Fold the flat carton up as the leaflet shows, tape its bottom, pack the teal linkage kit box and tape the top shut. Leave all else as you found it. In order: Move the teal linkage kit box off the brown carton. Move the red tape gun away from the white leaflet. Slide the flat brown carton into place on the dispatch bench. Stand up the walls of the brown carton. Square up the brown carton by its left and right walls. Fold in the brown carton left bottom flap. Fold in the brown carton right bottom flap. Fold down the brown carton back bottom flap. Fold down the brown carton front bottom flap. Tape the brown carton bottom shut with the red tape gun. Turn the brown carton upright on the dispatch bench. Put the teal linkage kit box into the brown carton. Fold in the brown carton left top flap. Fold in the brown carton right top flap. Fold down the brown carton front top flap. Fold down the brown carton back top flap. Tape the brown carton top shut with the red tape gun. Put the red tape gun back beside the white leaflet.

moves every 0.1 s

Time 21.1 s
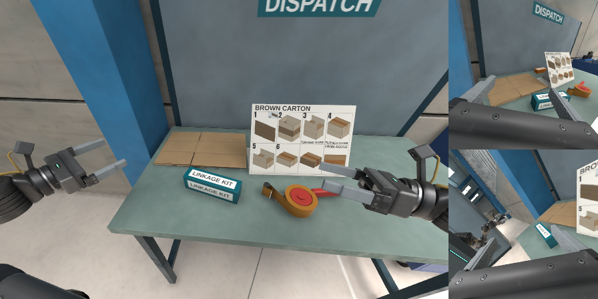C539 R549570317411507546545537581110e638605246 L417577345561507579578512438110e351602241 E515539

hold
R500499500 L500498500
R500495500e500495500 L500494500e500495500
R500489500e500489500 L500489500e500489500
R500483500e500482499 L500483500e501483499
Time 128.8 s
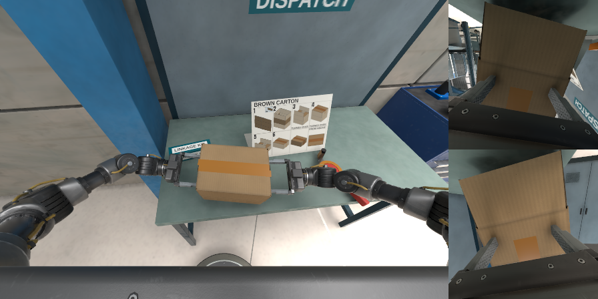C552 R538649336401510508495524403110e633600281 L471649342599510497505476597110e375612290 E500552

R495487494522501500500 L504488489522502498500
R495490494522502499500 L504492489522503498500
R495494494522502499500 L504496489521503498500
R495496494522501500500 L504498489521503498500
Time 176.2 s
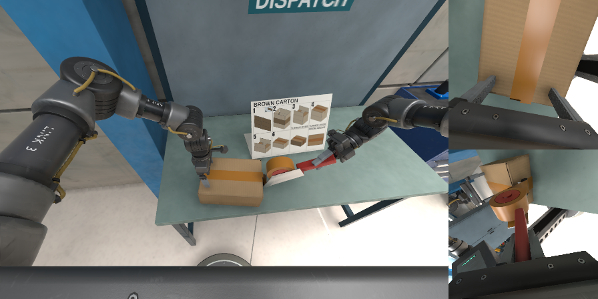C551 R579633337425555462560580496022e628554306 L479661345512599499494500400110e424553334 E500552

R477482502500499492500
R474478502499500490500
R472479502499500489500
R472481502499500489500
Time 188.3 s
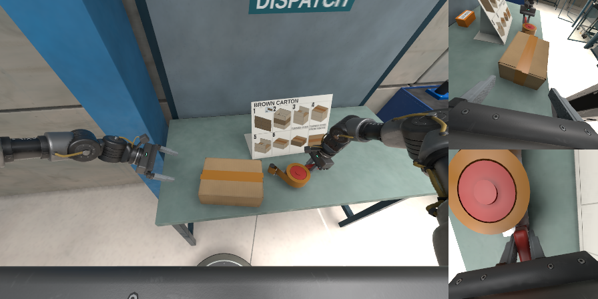C552 R599681363483599496477500597022e613571317 L447642342582557505507500400110e357563297 E500552

R499511504500495501500
R500510500500498500540
R501506499500499500540
R500501499500500500540
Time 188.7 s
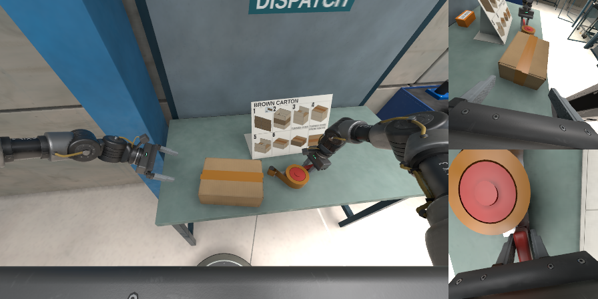C552 R599685364483599496472500596038e609574318 L447642342582557505507500400110e357563297 E500552

R500500499500500500533
hold
hold
hold
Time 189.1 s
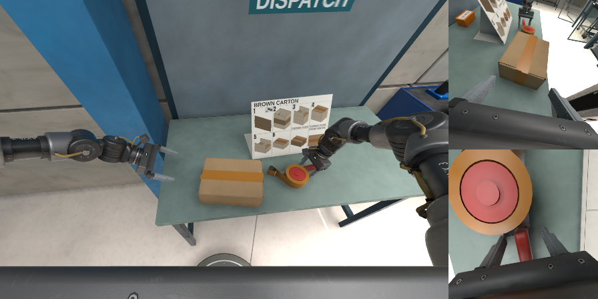C552 R599685364483599496472500596071e609574318 L447642342582557505507500400110e357563297 E500552

hold
R500486500
R500471499
R499457496503501498500
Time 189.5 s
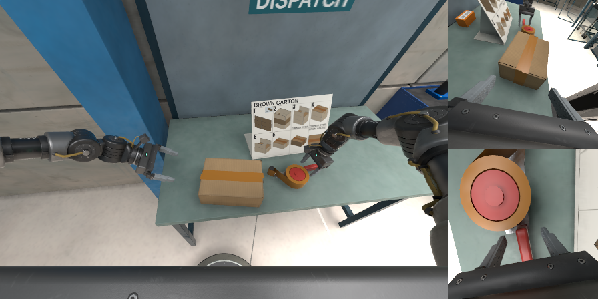C552 R599679364484599496472499596071e612570318 L447642342582557505507500400110e357563297 E500552

R498453490506502496500
R497457483511504492500
R495465478514504489500
R494471475516504488500e532484471
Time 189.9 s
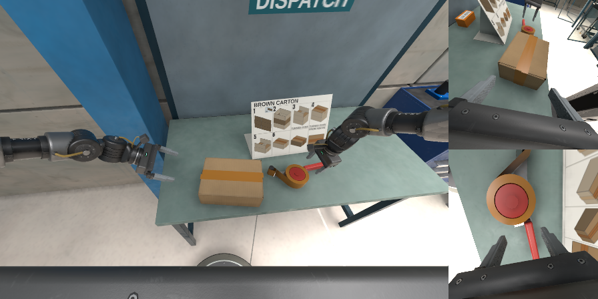C551 R598663357495599512476487596071e625556310 L447642342582557505507500400110e357563298 E500552

R494472477516504489500e525489476
R495476481514504491500e519496481
R495481486511503493500e512500488
R498490491506502495500e506505493
